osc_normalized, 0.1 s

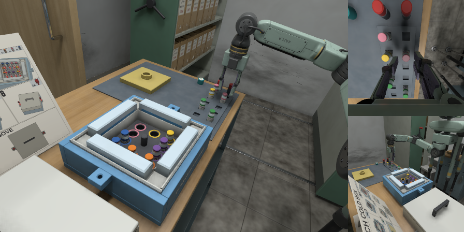R 608 -338 882, -1 0 -100, -100 0 1, 38. Base. Camera 488 452 1260, 31 -75 -58, -87 -47 13

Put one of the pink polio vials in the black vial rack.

[-0.001, -0.001, -0.027, 0.002, 0.001, -0.014, 0.36, 0.000, 0.000, 0.000]
